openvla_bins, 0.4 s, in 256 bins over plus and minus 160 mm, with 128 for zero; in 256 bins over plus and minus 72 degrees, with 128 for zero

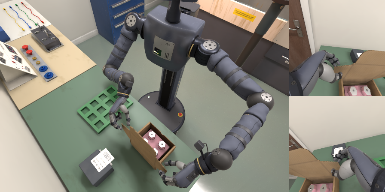R -99 140 776, 39 92 7, -88 39 -28, 25, tips 15 25 124, 24 65 125, 7 65 125, -10 40 66, -21 39 59. L 84 298 667, -62 8 78, 52 -70 48, 23, tips 15 -27 125, 23 -66 125, 6 -63 126, -10 -40 66, -22 -39 60. Base. Camera 896, 1 -57 -82

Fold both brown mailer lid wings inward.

130 131 129 128 128 128 32 128 132 128 128 123 128 128 123 128 128 128 128 128 128 128 126 128 131 128 128 128 20 128 123 128 128 132 128 128 134 128 128 128 128 128 128 128 128 128 128
